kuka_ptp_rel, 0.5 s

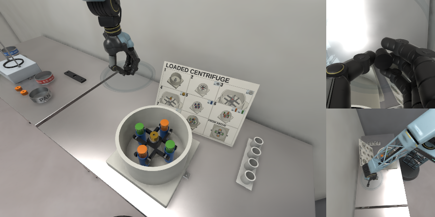R joints 3 40 -19 96 11 40 34, 754 -223 236, 7 -11 -99, 50 -86 13, 21, tips 0 -20 175, 30 9 176, 0 24 180, -30 10 175. Torso joints 580. Camera 111 -277 640, 66 -13 -74, -18 -98 1

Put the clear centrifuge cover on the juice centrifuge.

PTP_REL {A1 2.56, A2 -12.60, A3 -2.21, A4 18.22, A5 -2.38, A6 -7.02, A7 -5.65}
GRIP(5.7)
SET_thumb({thumb_x 0.0, thumb_y 4.5, thumb_z -1.7})
SET_index({index_x 0.0, index_y -1.0, index_z -0.1})
SET_middle({middle_x 0.0, middle_y -2.5, middle_z -0.3})
SET_ring({ring_x 0.0, ring_y -1.3, ring_z -0.2})
